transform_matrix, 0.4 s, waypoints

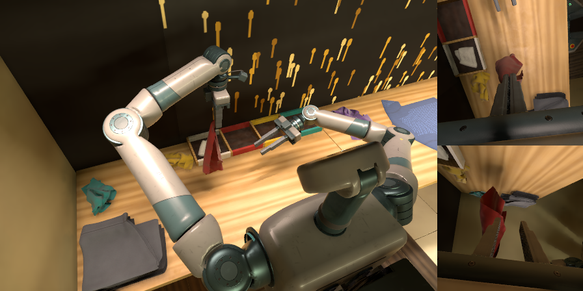R 548 -126 233, -8 94 -35, -100 -8 0, 40. L 578 55 412, 0 0 -100, -100 9 0, 2. Base. Camera -118 326 1097, 63 -25 -73, -37 -93 -1
right matrix: 0.025 -0.996 -0.080 0.548 -0.345 -0.084 0.935 -0.126 -0.938 0.004 -0.345 0.233; gripper: 0.040
left matrix: -0.092 -0.996 -0.001 0.578 -0.996 0.092 0.000 0.055 0.000 0.001 -1.000 0.412; gripper: 0.002
base: 0.000 0.000 0.000

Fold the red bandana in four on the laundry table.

right matrix: 0.025 -0.996 -0.080 0.549 -0.345 -0.084 0.935 -0.126 -0.938 0.004 -0.345 0.233
left gripper: 0.005
